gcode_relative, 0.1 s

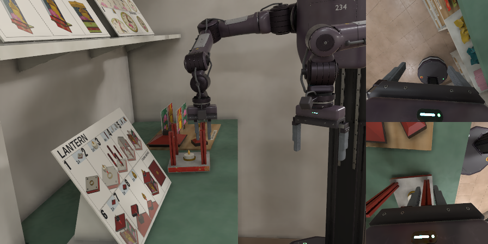R 424 -352 93, 0 0 -100, -68 73 0, 33. L 503 144 160, 0 0 -100, 0 -100 0, 110. Base. Camera 1336 541 479, -65 -72 -25, -73 68 -7

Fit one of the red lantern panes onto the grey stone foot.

T1 G91 G1 X0.0 Y-0.3 Z11.7
